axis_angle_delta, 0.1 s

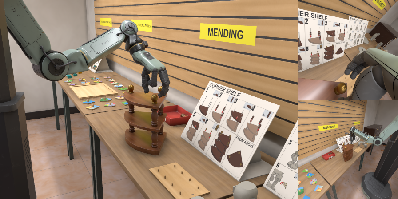R 253 -550 272, 0 0 -100, -78 -63 0, 59, tips 19 17 148, 31 96 150, 8 95 150, -13 48 80. Base. Camera -854 -305 576, 94 -19 -29, -20 -98 0

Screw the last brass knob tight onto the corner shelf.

position: -1.0 1.6 1.9; rotation: 0.97 0.23 0.00 0.2; gripper: 7.9; thumb: 0.0 -1.1 0.0; index: 0.0 1.1 0.0; middle: 0.0 1.1 0.0; ring: 0.0 0.0 0.0
